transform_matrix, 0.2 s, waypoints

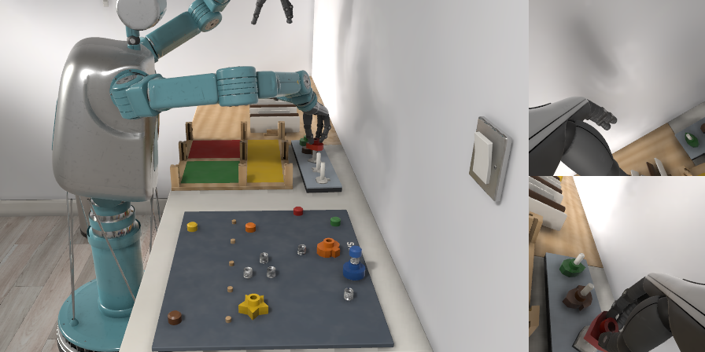R 635 -168 93, 3 2 -100, 87 48 4, 17, tips 16 29 124, 22 61 126, 4 59 125. L 561 81 413, 0 0 -100, -100 0 0, 96, tips 15 12 123, 21 -106 124, 4 -106 125. Base. Camera 103 -1614 652, 23 88 -41, 97 -25 0
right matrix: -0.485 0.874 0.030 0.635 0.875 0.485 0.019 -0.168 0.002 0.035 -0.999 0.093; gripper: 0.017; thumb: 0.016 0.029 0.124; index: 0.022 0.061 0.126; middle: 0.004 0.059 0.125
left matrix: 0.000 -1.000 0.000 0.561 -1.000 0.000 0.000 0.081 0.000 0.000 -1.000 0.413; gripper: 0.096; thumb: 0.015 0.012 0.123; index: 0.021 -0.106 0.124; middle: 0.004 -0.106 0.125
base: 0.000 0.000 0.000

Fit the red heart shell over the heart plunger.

right matrix: -0.486 0.874 0.030 0.634 0.874 0.485 0.019 -0.169 0.002 0.036 -0.999 0.090; gripper: 0.002; thumb: 0.016 0.034 0.123; index: 0.021 0.057 0.124; middle: 0.004 0.057 0.125
